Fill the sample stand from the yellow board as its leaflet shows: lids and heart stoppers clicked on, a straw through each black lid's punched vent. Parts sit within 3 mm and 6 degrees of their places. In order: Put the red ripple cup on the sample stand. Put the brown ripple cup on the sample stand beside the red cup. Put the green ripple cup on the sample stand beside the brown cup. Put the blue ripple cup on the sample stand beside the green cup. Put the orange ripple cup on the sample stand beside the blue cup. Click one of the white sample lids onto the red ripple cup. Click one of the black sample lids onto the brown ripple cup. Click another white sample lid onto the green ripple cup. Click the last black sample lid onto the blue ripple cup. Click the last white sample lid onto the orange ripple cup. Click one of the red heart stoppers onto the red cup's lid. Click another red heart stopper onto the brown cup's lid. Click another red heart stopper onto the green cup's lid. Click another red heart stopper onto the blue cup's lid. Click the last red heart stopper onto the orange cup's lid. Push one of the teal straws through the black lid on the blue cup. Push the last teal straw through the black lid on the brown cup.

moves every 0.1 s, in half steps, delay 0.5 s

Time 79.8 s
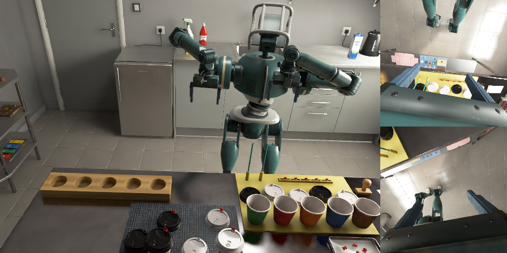C531 R521657562502600499401502512110e488599627 L607647558502600499599498490110e677625554

hold
R500494500 L500494500
R500482500e500482500 L500482500e500482500
R500466500e500464500 L500466500e500464500
R500454500e500456500 L500454500e500454500
R500450500e502456500 L500450500e498454500
R500452500e502458501 L500452500e498456500
R500460500e500460500 L500460500e500460500
R500464500e498460499 L500464500e502462500
R500474500e498464499 L500474500e503468497
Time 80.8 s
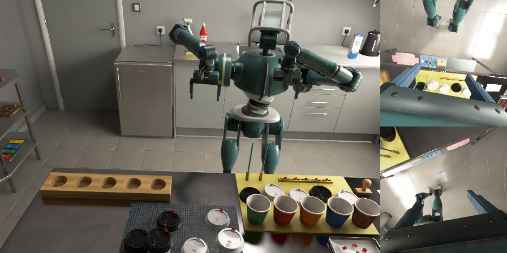C531 R521651562502600499401502512110e488595628 L607641558502600499599498490110e677621554

hold
hold
hold
hold
hold
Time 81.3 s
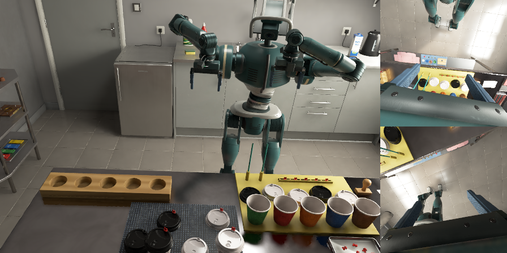C531 R521639562502600499401502512110e488583628 L607630558502600499599498490110e676609554

hold
R504500499500502498500
R510502498499506494500
R517504496497512486500
R525506492495518481500
R534506489494524475500
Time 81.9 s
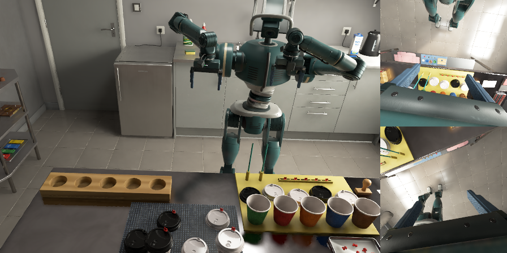C531 R521639562502600499401502512110e488581628 L607629558502600499599498490110e677607554

R542504488494532468500
R550500486496538460500
R555494482499544453500
R558486477503550446500
R558476475508554440500
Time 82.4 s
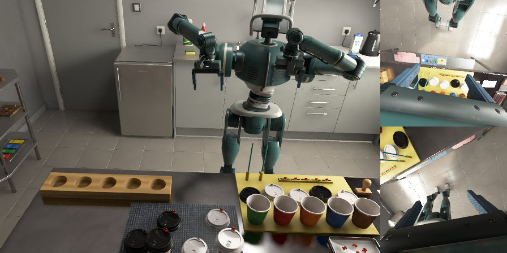C531 R526640561513599495404513523110e486582628 L607629558502600499599498490110e677607554

R555466474513560435500e472544513
R550454469519564427500e471550515
R539444466525566420500e473552517
R526434463534566413500e474552519
R509428461541564407500e476556518
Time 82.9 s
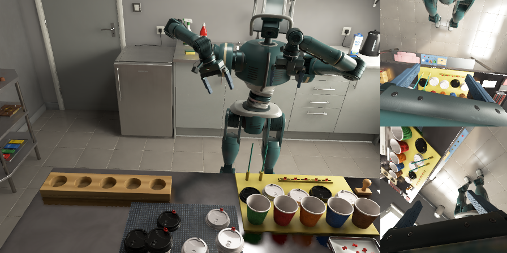C531 R542637555549585482435549558110e482588630 L607629558502600499599498490110e677607554

R489428457546562402500e479556522
R469434456551558397500e481558523
R448440457556554391500e483560525
R430452458557550389500e487562522
R416468461557546387500e489562523
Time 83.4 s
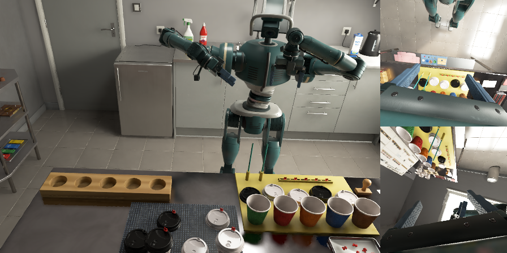C531 R553620544579544457522546586110e475601634 L607629558502600499599498490110e677607554

R405486466556540385500
R399506474554536384500
R396526480552536384500
R401544490548534387500
R407556498543532392500
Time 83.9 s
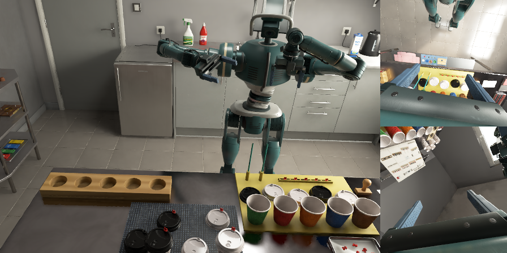C531 R537604530566496425564451559110e470616640 L607629558502600499599498490110e677607554

R418570504541530397500
R429578511536530403500e509544518
R442580516533530409500e507540521
R454582522531528418500e509536518
R465578525527526427500e509532518
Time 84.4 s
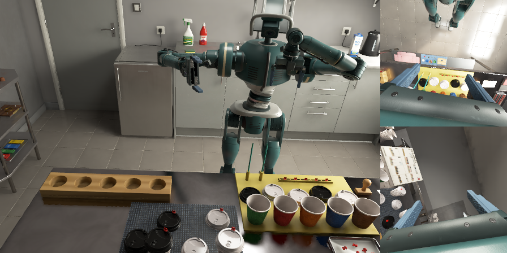C531 R508613524524489404483402507110e469632647 L607629558502600499599498490110e677607554

R473572525523524435500e510526514
R483564525521522443500
R489554523518520454500
R493544520516516463500
R496534516512512472500
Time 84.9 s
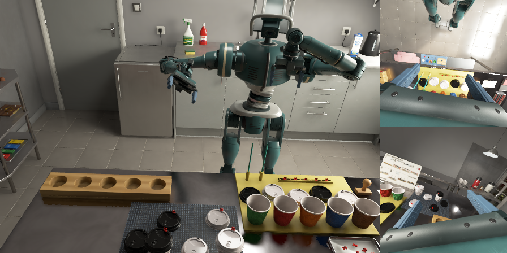C531 R493636530497514401413450496110e471645653 L607629558502600499599498490110e677607554

R499522511508508482500
R499512506504504491500
hold
hold
hold
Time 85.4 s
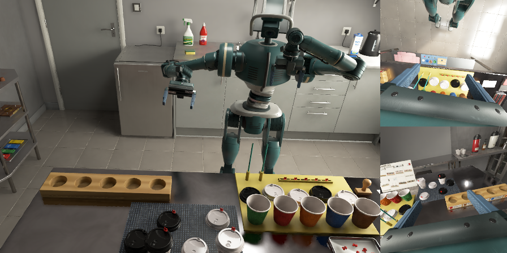C531 R490652537490534406401494509110e473652657 L607629558502600499599498490110e677607554

E512502
E536506
E562511
E575513
E566512
hold
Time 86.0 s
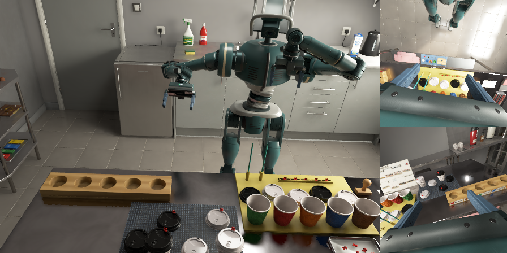C531 R490654538489537408401500512110e474653657 L607629558502600499599498490110e677607554

hold
hold
hold
hold
hold
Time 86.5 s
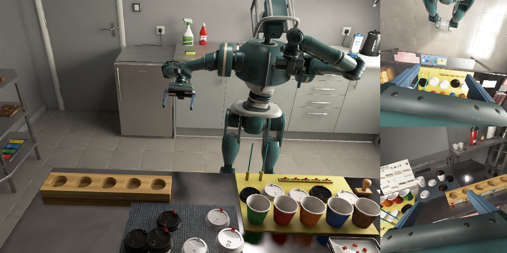C531 R490654538489537408401500511110e474653657 L607629558502600499599498490110e677607554

hold
R505520511 L515508492500492500500e523492509
R510542521 L534516484500484500500e546488517
R517562532e530544540 L553526474500478500500e567484528
R520578538 L566532465500472500500e580478539
R517586542 L573534460500468500500e580484543
R517588544 L575536458500466500500e570502538
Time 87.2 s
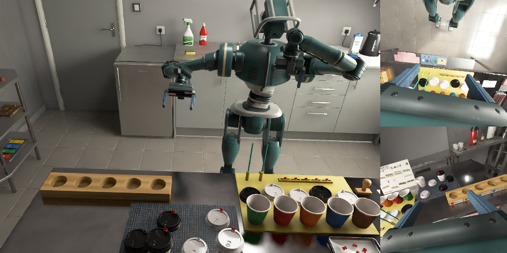C531 R490655538489536408401500511110e474653657 L607629558502600499599498490110e677607554

R517590544 L573538460500466500500e563520531
R519588542 L573536460500466500500e555530526
R519588542 L573536460500466500500e551528528
R519588542 L573536460500466500500
R516578538 L573536460498468500500
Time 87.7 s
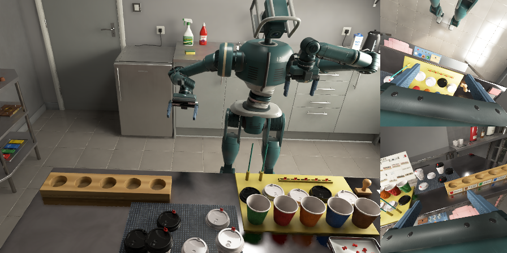C531 R494674548489536407401500511110e483665669 L623638549503600500599497516110e695603562

R513564532502500500500 L575536460498468498500
R509544523 L573536460500466498500
R504528515 L571536460500466500500
R501514506 L573536460500468500500
L571534460500468500500
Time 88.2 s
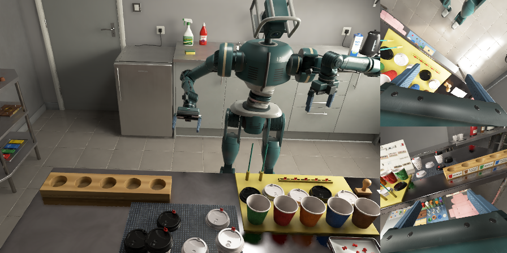C531 R499699560489536407401500511110e501675685 L644648537502600501589498546110e710610570

L562530465500472500500
L549526473498476498500
L534518482498484498500
L521510488500490500500
Le502492504
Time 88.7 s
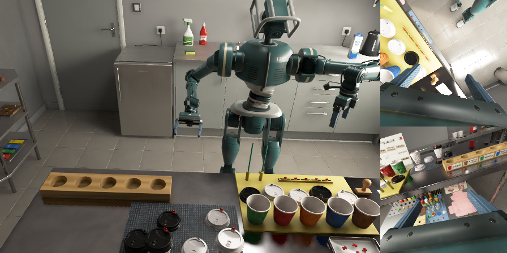C531 R501707564489537408401500511110e508676690 L664658525502600502570498572110e719617577

hold
L500498500
hold
B501500499
B508498495
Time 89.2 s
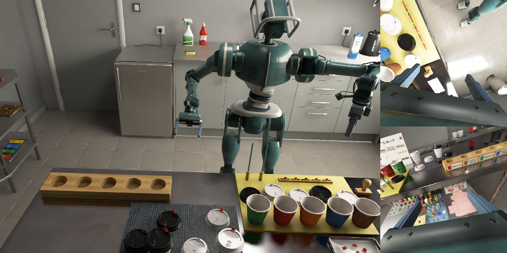C531 R501707564489537408401500511110e508676690 L675663520501600502556497583110e721621580

B520495486
B534491476
B545487469
B553485464
B556484461
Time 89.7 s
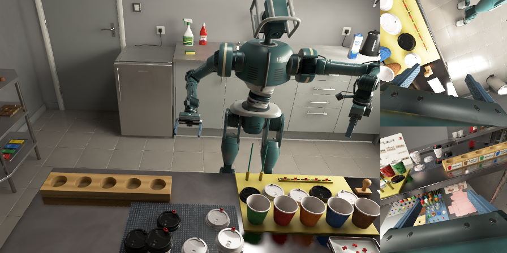C531 R501707564489537408401500512110e508677690 L675663519501600502557498582110e721619580

B555484461
B551485465
B543488470
B531492478
B517495488
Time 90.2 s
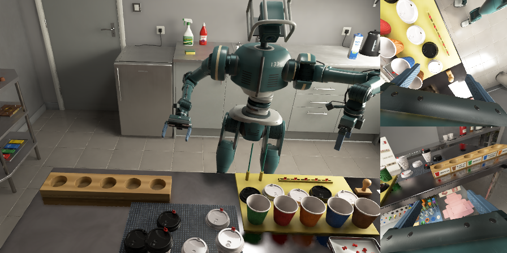C531 R483707555479537410403500522110e505677681 L651663491502600502565498576110e707619551

hold
hold
hold
hold
hold
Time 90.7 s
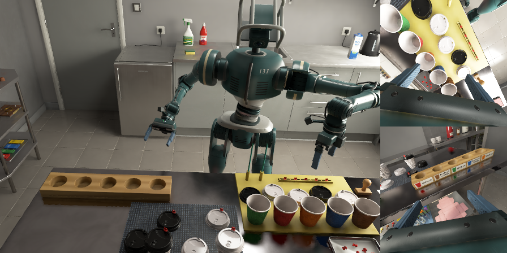C531 R463708546469537413406500533110e498676669 L623663464502600502573497568110e683619515

hold
hold
hold
L491506493500492500495
L480510486500484500500
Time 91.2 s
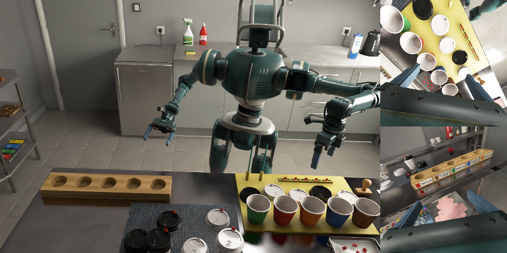C531 R463707547469537412406500533110e498677668 L623663465502600502573498568110e681619513

L469516477500476500500
L461520472500470500500
L456522471500468500500
L456522471500466500500
L458522471500466500500
L458522469498466500500
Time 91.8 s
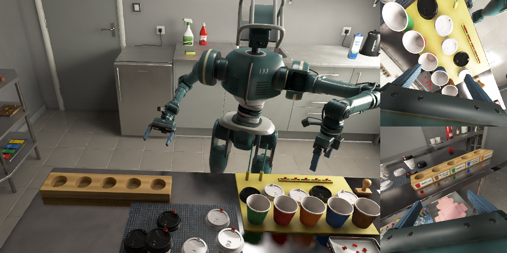C531 R463707547469537412406500533110e498677668 L620664462502600502568498574105e680619512

L458522469498466500500
L456522469500466500500
L456522471500466500500
L458522471498468500500
L465522474498472500500
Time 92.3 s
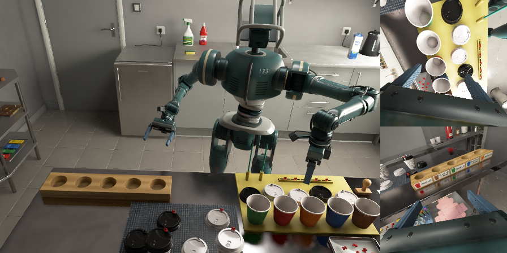C531 R463707547469537413406500533110e498677668 L609670454501600503541497591105e668620504

L469524477500476500500
L478536484500482500500
L487546491500490500500
L494540497498496500500
L498526498
